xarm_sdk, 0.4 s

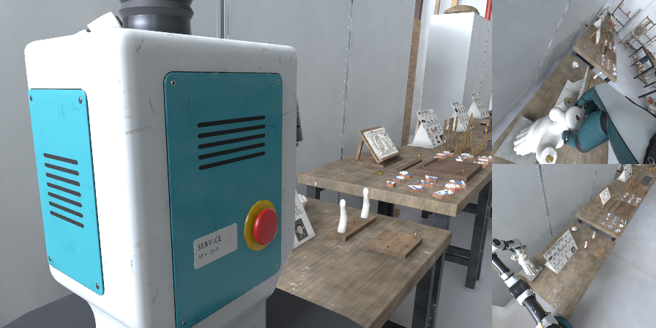R 601 -421 479, 4 -1 -100, 1 -100 1, 23, tips 14 20 124, 15 70 125, 7 45 62, -10 43 56, -22 41 51. Base. Camera -301 238 585, 62 -75 -22, -77 -64 1
arm.set_servo_cartesian([600.6, -421.3, 479.5, 179.4, -2.3, 0.7])
arm.set_gripper_position(201)
arm.move_thumb(14.4, 20.1, 123.9)
arm.move_index(15.0, 70.3, 125.5)
arm.move_middle(6.6, 45.3, 62.3)
arm.move_ring(-10.0, 42.9, 55.8)
arm.move_little(-21.7, 41.4, 50.9)
base.move(0.0, 0.0, 0.0)

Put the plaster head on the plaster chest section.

arm.set_servo_cartesian([600.5, -421.1, 480.6, 179.4, -2.2, 0.7])
arm.set_gripper_position(182)
arm.move_thumb(14.4, 19.5, 123.9)
arm.move_index(14.9, 70.9, 125.5)
arm.move_middle(6.6, 44.5, 62.8)
arm.move_ring(-10.2, 43.2, 55.6)
arm.move_little(-21.3, 41.4, 50.9)
base.move(0.1, 0.0, 0.0)
